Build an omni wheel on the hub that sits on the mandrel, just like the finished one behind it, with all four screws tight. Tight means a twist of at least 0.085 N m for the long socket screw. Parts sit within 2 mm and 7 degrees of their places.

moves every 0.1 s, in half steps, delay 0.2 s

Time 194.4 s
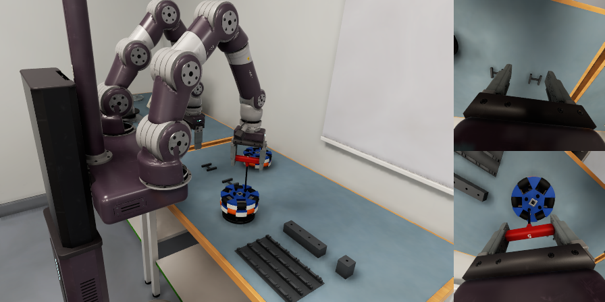C524 R523624490500600500400500503083e494511460 L472631548500600500443500582070e449510533

R499498498500388500500
R499498498502388499500
R499498498503388501500
R499498498500386500500
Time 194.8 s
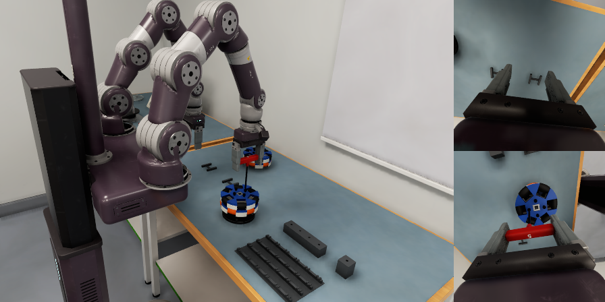C524 R523624490500600500431500427083e494511460 L472631549500600500443500582070e449510533

R500498500500386500500
R500500500500384500500
R499500498502392499500
R499504498502440499500
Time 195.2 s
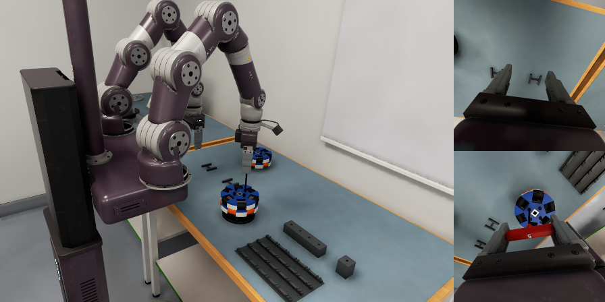C524 R523624491500600500509500400083e494511460 L472631548500600500443500582070e449510533

R499506498500492500500e509500508 Le499500498
R499506498500512500500
R499504498500520500500
R499502498500556500500
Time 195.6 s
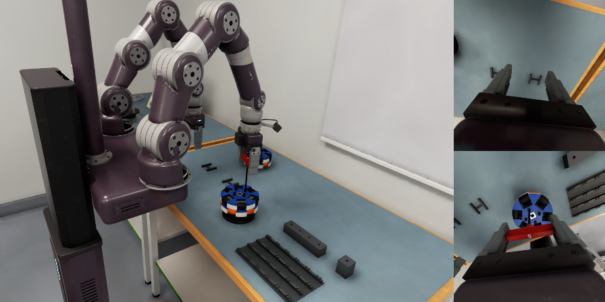C524 R523625490500600500531500405083e495511461 L472631548500600500443500582070e449510533

R499500498500596500500
R499498498500614500500
R497498499500618500500
R497498499500618500500
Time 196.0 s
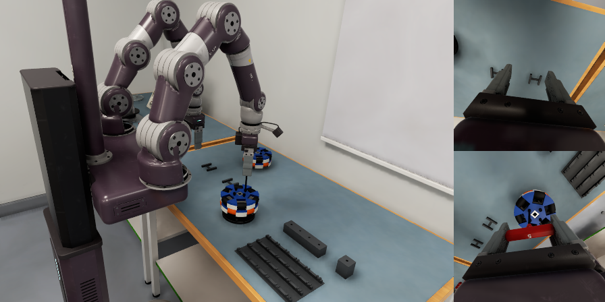C524 R523626490500600500472500404083e495511461 L472631548500600500443500582070e449510533

R497498499500618500500
R497498499500620500500
R497498499500620500500
R497498499500620500500
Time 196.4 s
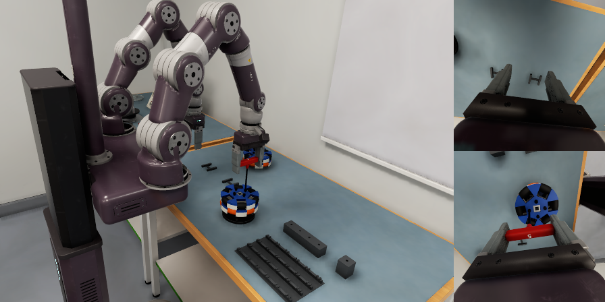C524 R523626490500600500408500462083e495511461 L472631548500600500443500582070e449510533

R497498499500620500500
R497498499500620500500
R497498499500618500500
R497498499501620502500
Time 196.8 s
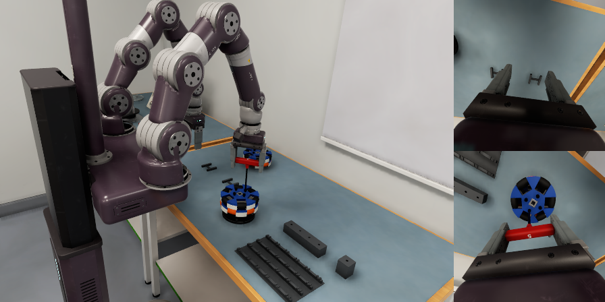C524 R523626490500600500412501548083e495512461 L472631548500600500443500582070e449510533

R497498499501620502500
R497498499500620500500
R497498499500620500500
R499498498500620500500
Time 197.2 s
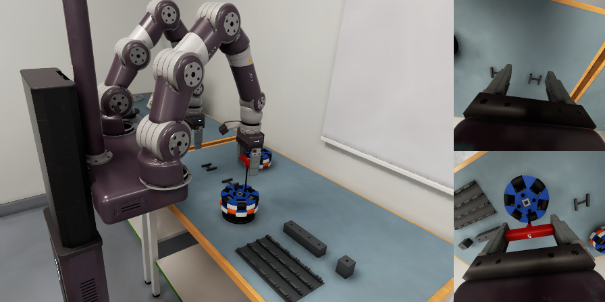C524 R523626491500600500482500598083e495512461 L472631548500600500443500582070e449510533

R499498498500620500500
R499498498500620500500
R499498498500620500500
R499498498500620500500
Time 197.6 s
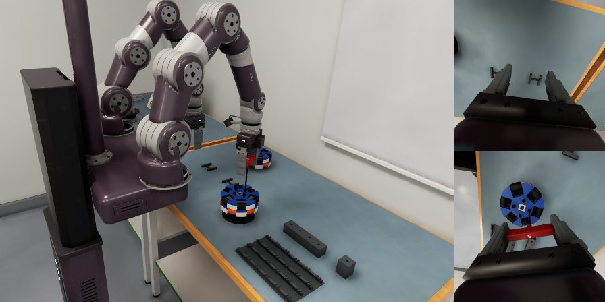C524 R523626491500600500565500576083e495512461 L472631549500600500443500582070e449510533

R499498498500618500500
R499500498500620500500
R499502498500612500500
R497502499499570498500
